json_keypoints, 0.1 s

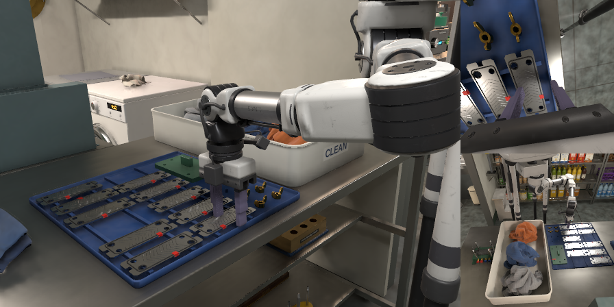R 500 186 30, -4 2 -100, -93 36 4, 53. Base. Camera 205 821 403, 39 -86 -33, -91 -40 -3
{"arm": {"points": [504.6, 183.4, 149.9, 534.2, 173.2, 28.4, 465.9, 199.3, 31.6]}, "base": [0.0, 0.0, 0.000]}

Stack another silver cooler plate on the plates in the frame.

{"arm": {"points": [506.3, 182.4, 155.9, 536.0, 172.5, 34.3, 466.9, 198.7, 37.8]}, "base": [-0.1, 0.0, 0.000]}
